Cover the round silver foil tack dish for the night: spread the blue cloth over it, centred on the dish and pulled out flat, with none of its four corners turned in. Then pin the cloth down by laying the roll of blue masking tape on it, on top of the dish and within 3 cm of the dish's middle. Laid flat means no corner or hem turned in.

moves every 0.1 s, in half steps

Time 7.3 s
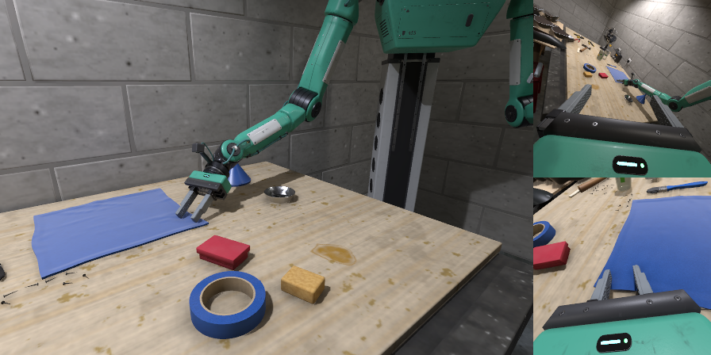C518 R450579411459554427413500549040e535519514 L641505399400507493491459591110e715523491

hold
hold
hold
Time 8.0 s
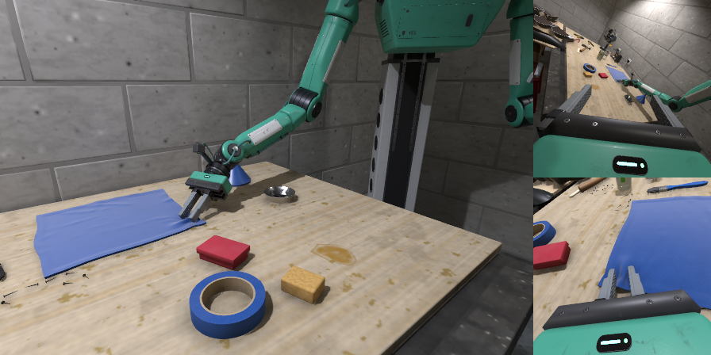C518 R451579410459554427413500549023e535519514 L641505399400507493491459591110e715523491

R508504502502500499490
R508504502502500499490
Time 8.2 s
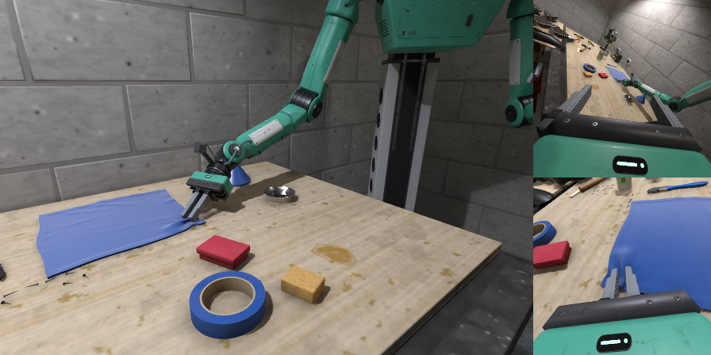C518 R452579410459554427413500549013e536519514 L641505399400507493491459591110e715523491

R510504501502500499494
R509504499502500499495
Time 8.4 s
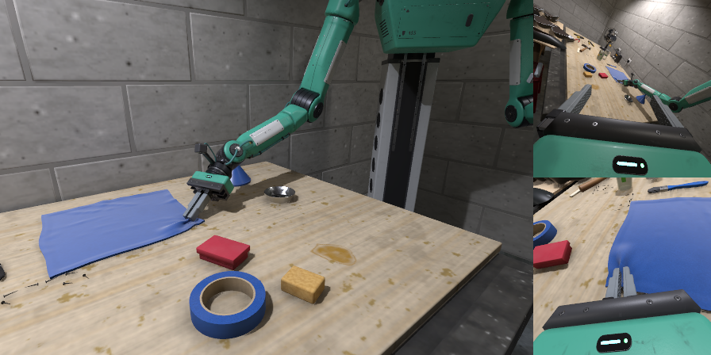C518 R452579410459554427413500549006e536519513 L641505399400507493491459591110e715523491

R507504500
hold
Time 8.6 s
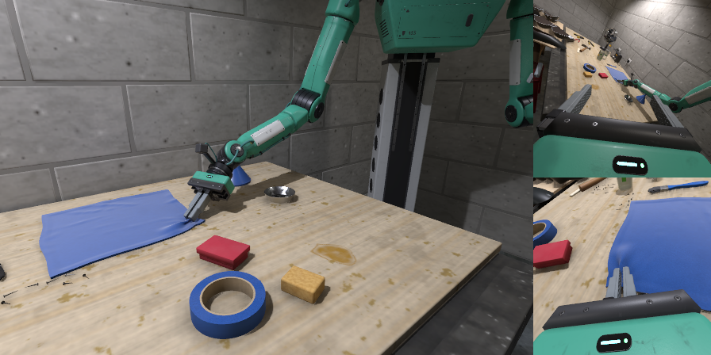C518 R452579410458554427413499549005e537520513 L641505399400507493491459591110e715523491

hold
R504504502499498498490
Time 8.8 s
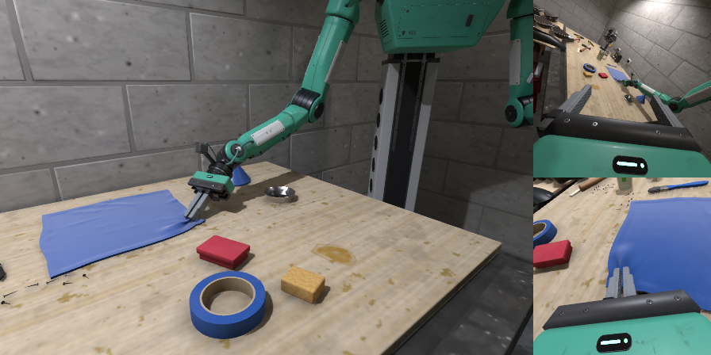C518 R453579410458554427413499549005e537520513 L641505399400507493491459591110e715523491

hold
R504504502502500499500
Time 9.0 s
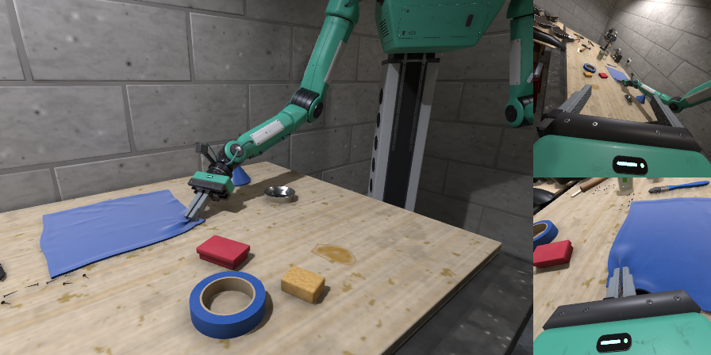C518 R453579410459554426413500549004e536519514 L641505399400507493491459591110e715523491

R504500502
R507482507502498499500
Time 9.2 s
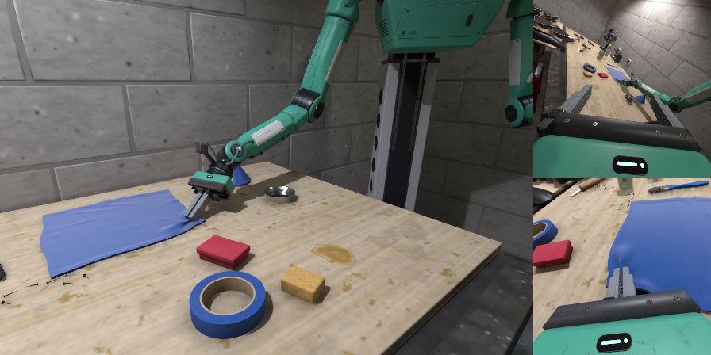C518 R453579410459554427413499549004e537520514 L641505399400507493491459591110e715523491

R509458513501496497500
R509428521499496498500
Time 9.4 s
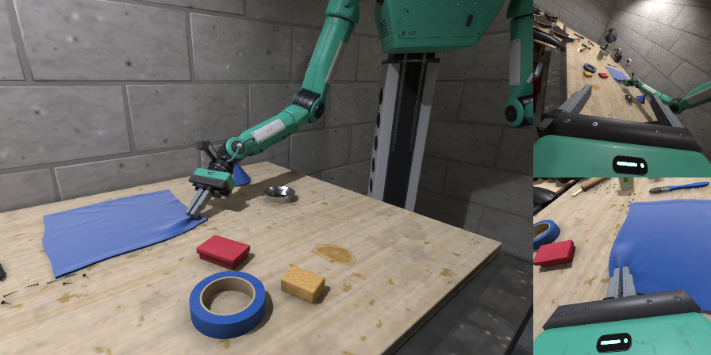C518 R454576411460555427412500548004e538520516 L641505399400507493491459591110e715523491

R511410524499496498500
R513404527500494500500
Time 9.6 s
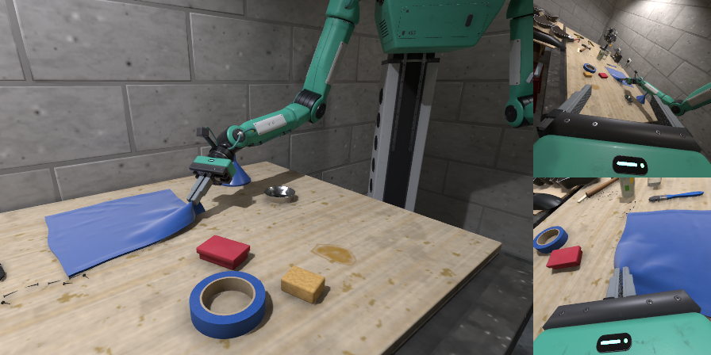C518 R455567414461555426412501547004e540521520 L641505399400507493491459591110e715523491

R513406527500494500500
R513406527500494500500
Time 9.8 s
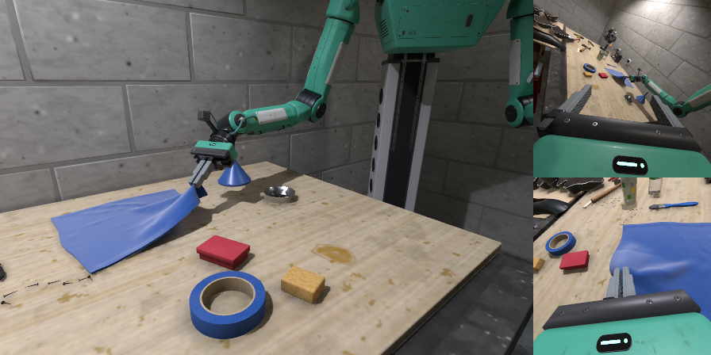C518 R456557417463555426411500545004e541520524 L641505399400507493491459591110e715523491

R512406525500494500500e500496532
R512410525500494500500e496494527
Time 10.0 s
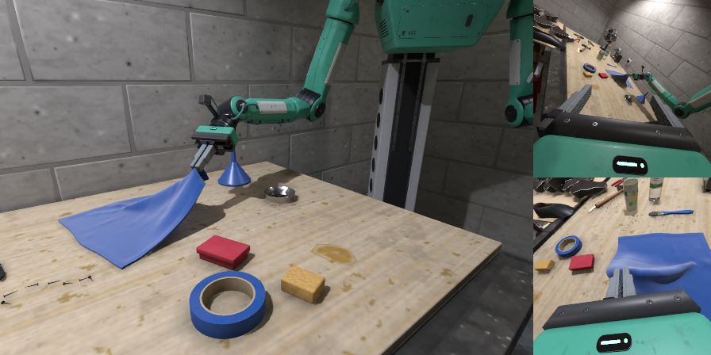C518 R457548420464556425410500543004e541520528 L641505399400507493491459591110e715523491

R510422522
R507452514
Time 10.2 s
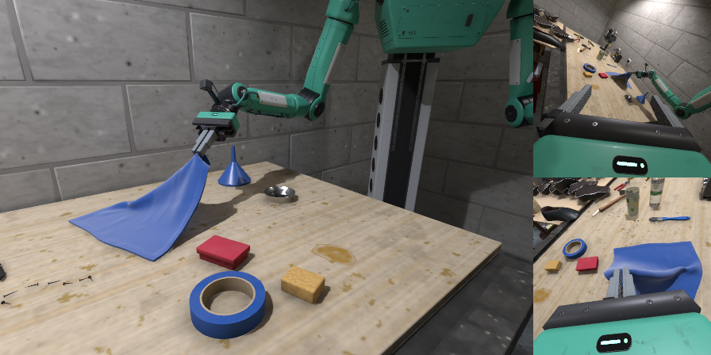C518 R458540422465556425409500542004e541519530 L641505399400507493491459591110e715523491

R503482505500498500500
hold
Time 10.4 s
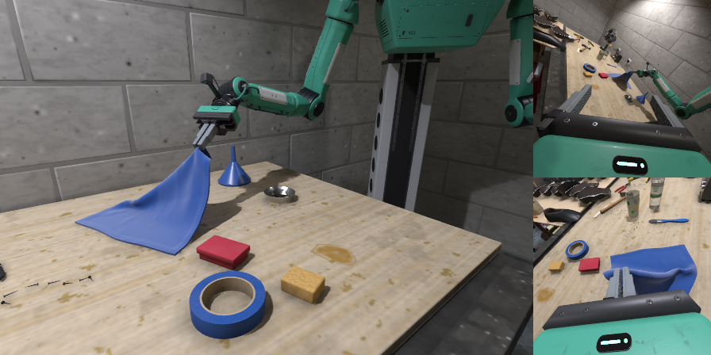C518 R458537423466556425409500542004e541519531 L641505399400507493491459591110e715523491

hold
R501496502
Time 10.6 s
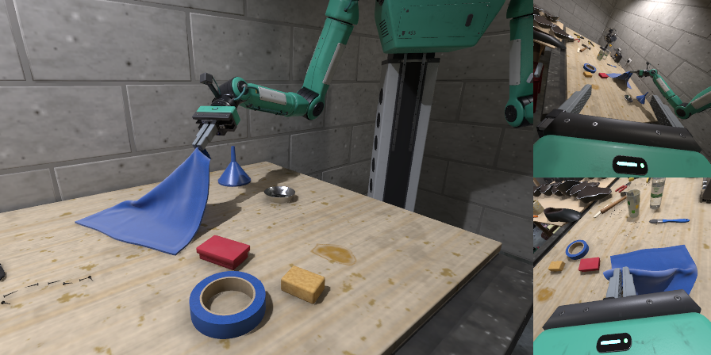C518 R458538422466556425409500542004e540519531 L641505399400507493491459591110e715523491

R501496502
R501494502
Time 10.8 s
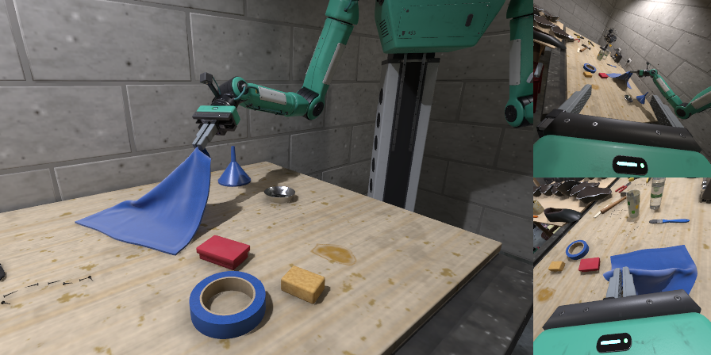C518 R458537423466556425409500542004e540519531 L641505399400507493491459591110e715523491

R502494503
hold
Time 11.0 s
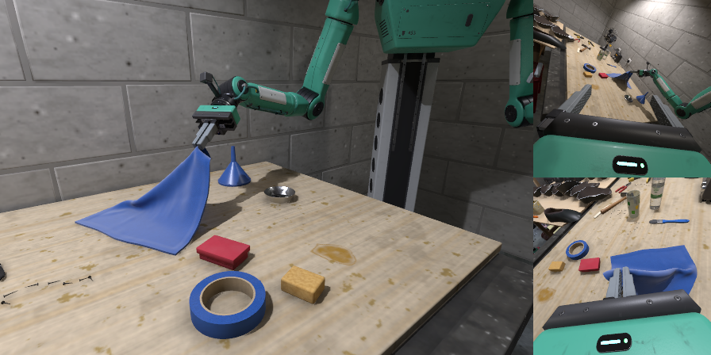C518 R458537423466556425409500542004e540519531 L641505399400507493491459591110e715523491

hold
hold
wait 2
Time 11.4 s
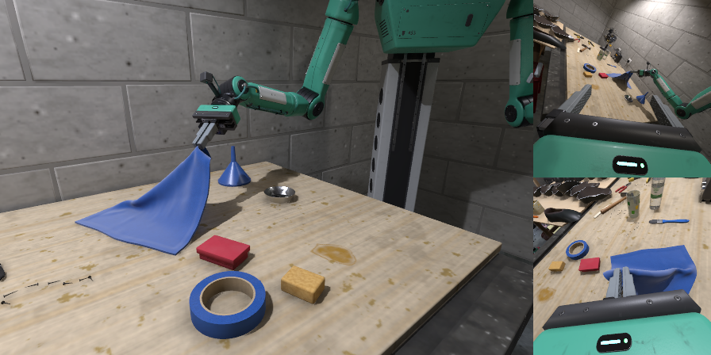C518 R458537423466556425409500542004e540519531 L641505399400507493491459591110e715523491

R524494522500494500500
R549490544500488500500
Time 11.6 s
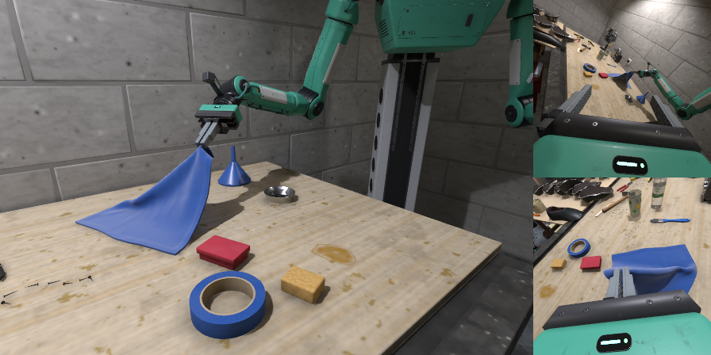C518 R461537426468556424408500539004e541519533 L641505399400507493491459591110e715523491

R569488560500484500500
R579488560502482499500
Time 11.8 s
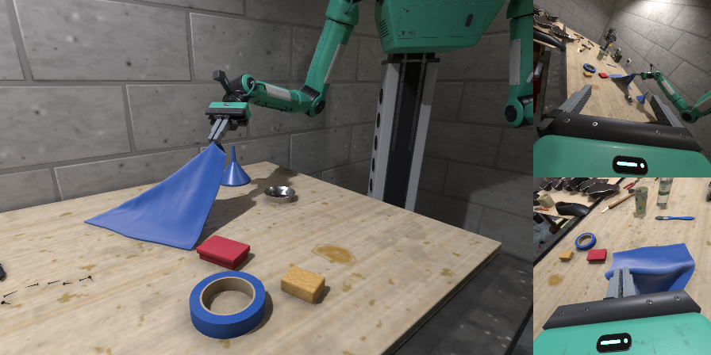C518 R468535432472556422406500534004e544517542 L641505399400507493491459591110e715523491

R589492551502482499500
R597494536502482499500
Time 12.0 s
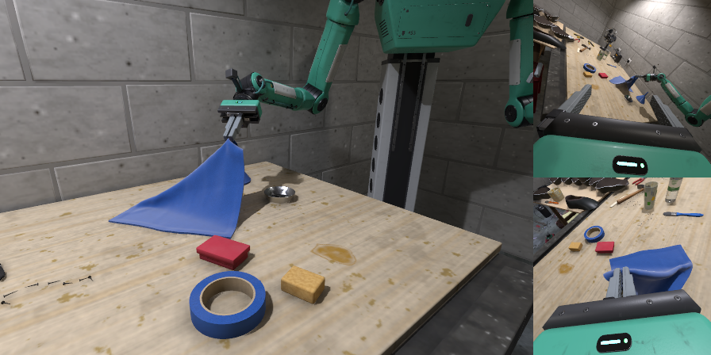C518 R478535437477557421404500529004e548515550 L641505399400507493491459591110e715523491

R604496522502482499500
R605498514502482499500
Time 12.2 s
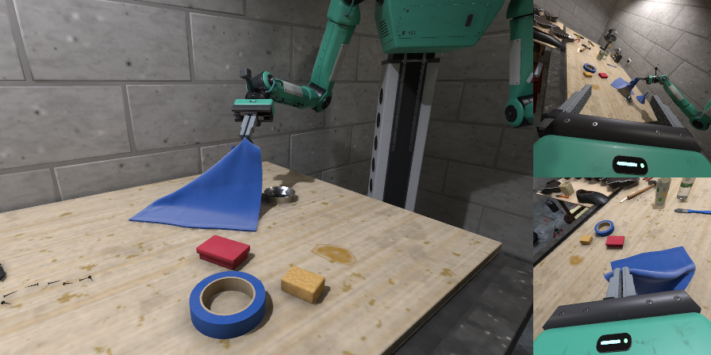C518 R489535439482558421403500523004e552514555 L641505399400507493491459591110e715523491

R607498505502482499500
R607500501502482499500
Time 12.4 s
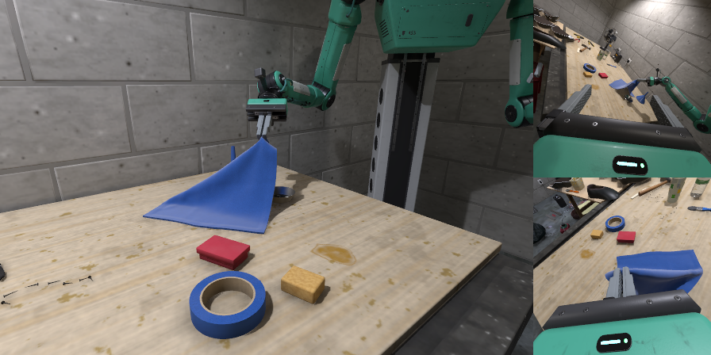C518 R500535439486559420401500517004e557513559 L641505399400507493491459591110e715523491

R607504498502482499500e551496519
R604510498502484499500e552496516
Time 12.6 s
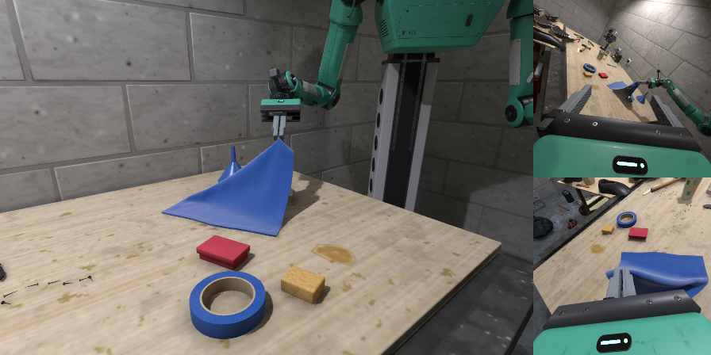C518 R511535439491559420401500511004e562512561 L641505399400507493491459591110e715523491

R599524496502484499500
R593540498500486500500
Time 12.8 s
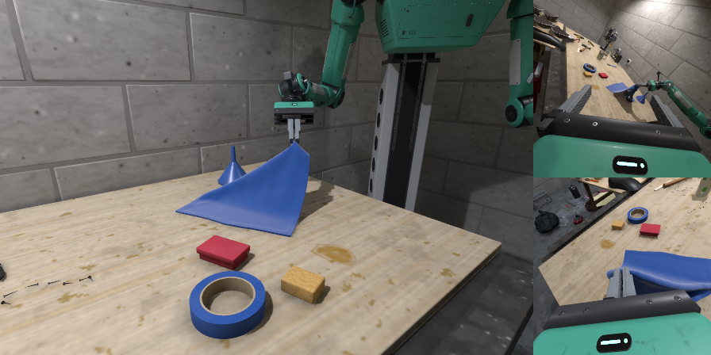C518 R521538438496560420400500506004e567512563 L641505399400507493491459591110e715523491

R585556501500486500500
R580564502502488499500
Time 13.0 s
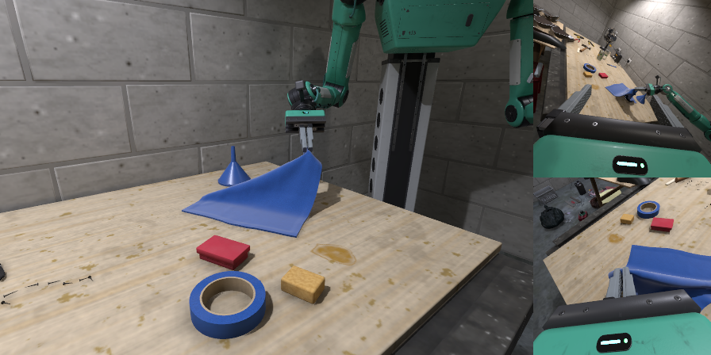C518 R529545438499560420400500501004e572511564 L641505399400507493491459591110e715523491

R577568499503488501500
R575572500503488501500
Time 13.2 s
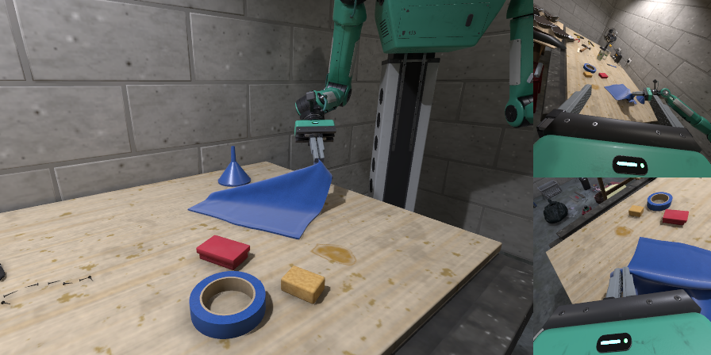C518 R537552438502561420400500497004e575510565 L641505399400507493491459591110e715523491

R570578504502488499500
R565580507502490499500
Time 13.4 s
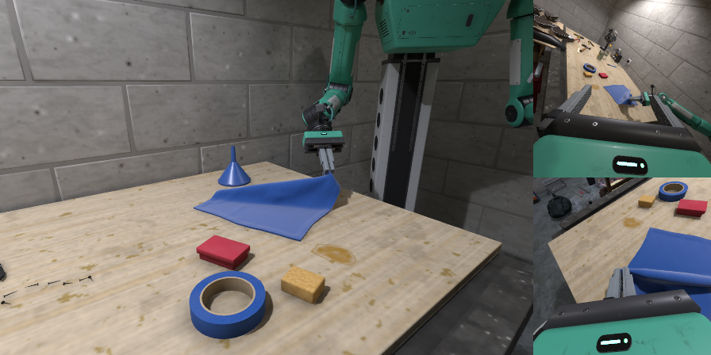C518 R544561438505561421400500493004e577510565 L641505399400507493491459591110e715523491

R558578507500492500500
R550572507500494500500
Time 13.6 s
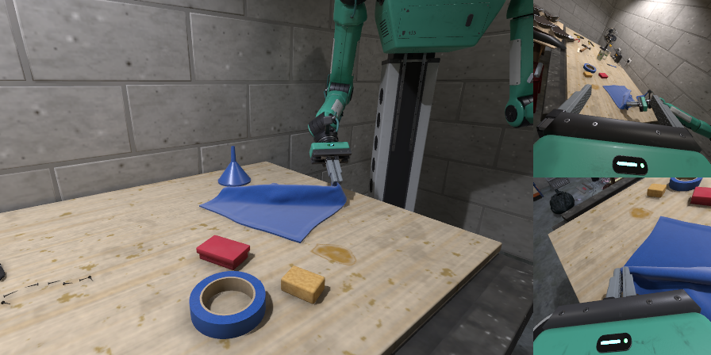C518 R550569439507561421400500491004e578510566 L641505399400507493491459591110e715523491

R539558508500496500500
R528544505
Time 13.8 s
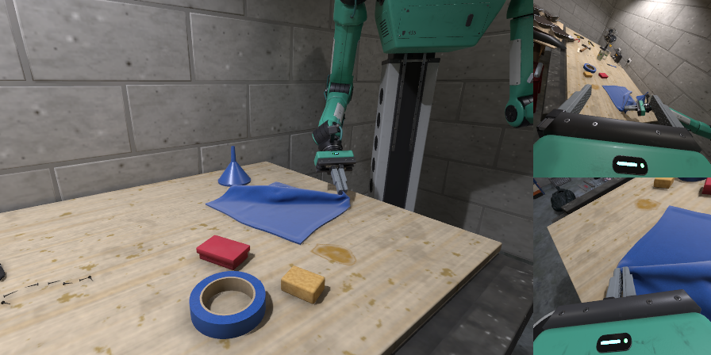C518 R554575439508561421401500490004e578510566 L641505399400507493491459591110e715523491

R521534506
R515528504
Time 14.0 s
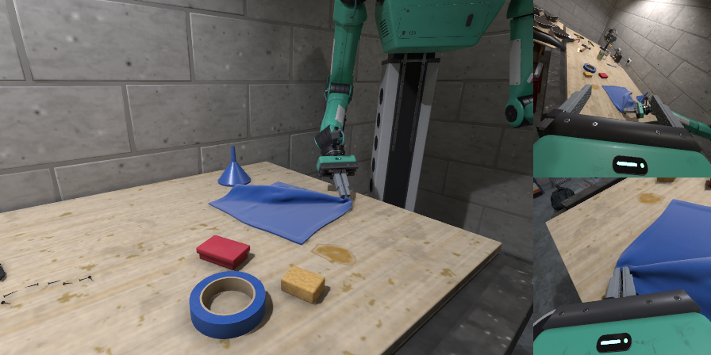C518 R556578440508561421401500490004e578510565 L641505399400507493491459591110e715523491

R509516503
hold
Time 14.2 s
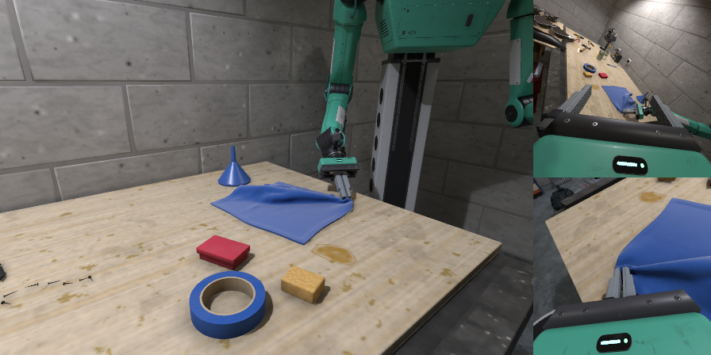C518 R557579440508560421401500490004e578510565 L641505399400507493491459591110e715523491

hold
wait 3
R504506502502498499514
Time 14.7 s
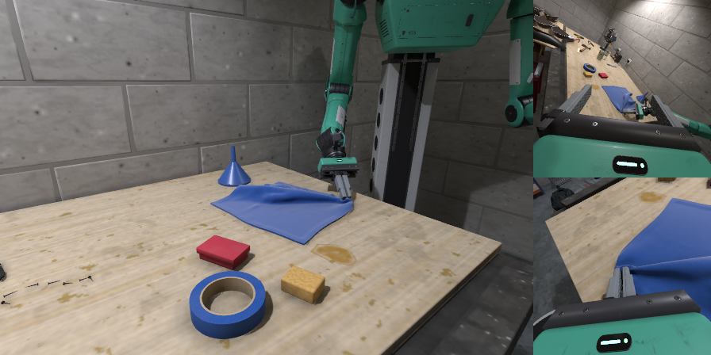C518 R557579439508560421401499490004e577510565 L641505399400507493491459591110e715523491

R507506503502498499524
R507504503
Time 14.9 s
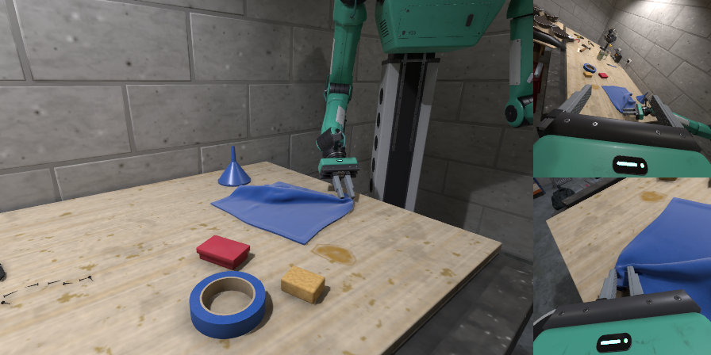C518 R557579440508560421401500489028e577510565 L641505399400507493491459591110e715523491

R507502503502500499512
hold
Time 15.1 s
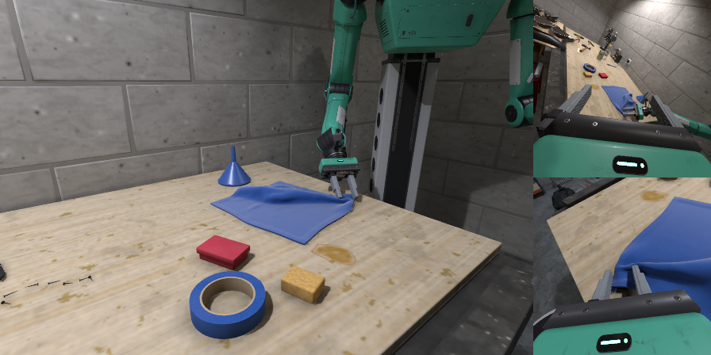C518 R558579440508561421401500489040e578510565 L641505399400507493491459591110e715523491

R504498502
R505480504
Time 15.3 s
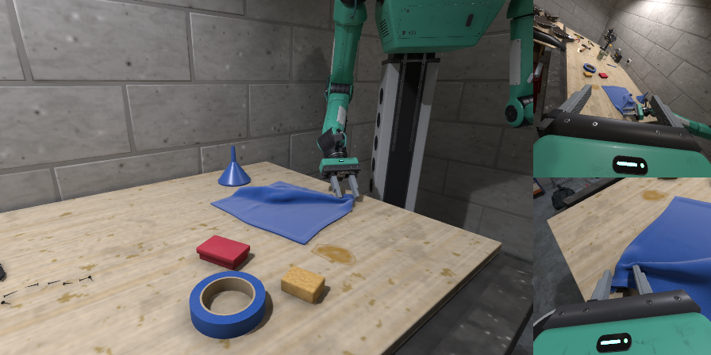C518 R558579440508561421401500489040e578510565 L641505399400507493491459591110e715523491

R502460506
R483442521503506501500
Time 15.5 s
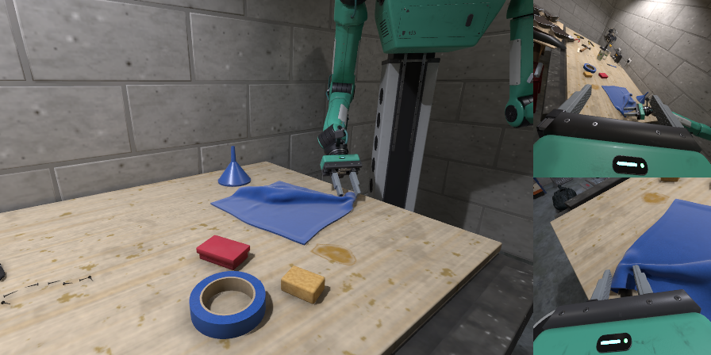C518 R559575440509561421401500489040e581509566 L641505399400507493491459591110e715523491

R462434540503514501500
R447432554500520500500
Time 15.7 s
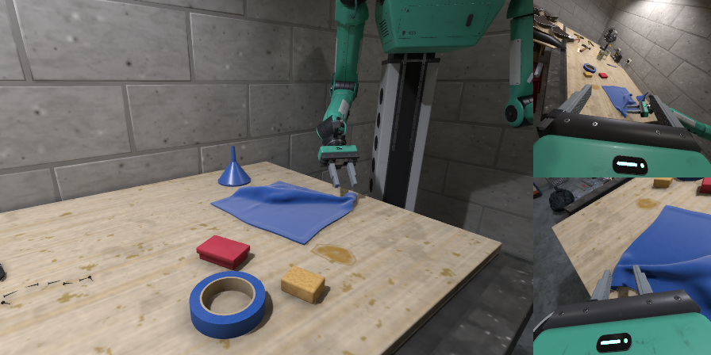C518 R555569444505562422400500494040e585506569 L641505399400507493491459591110e715523491

R440436562500522500500
R444442559502520499500
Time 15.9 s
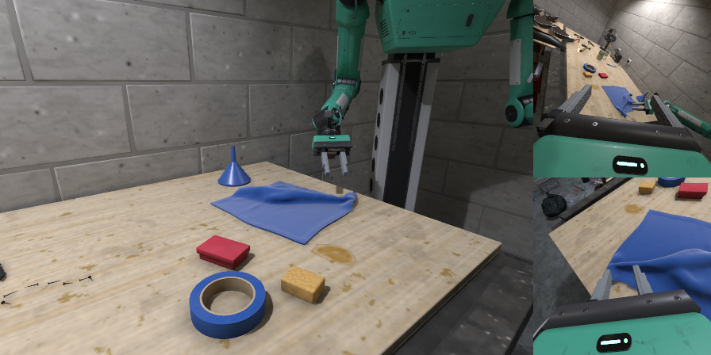C518 R549562450499562422400500502040e588502574 L641505399400507493491459591110e715523491

R453452548502516499500
R471472529500510500500
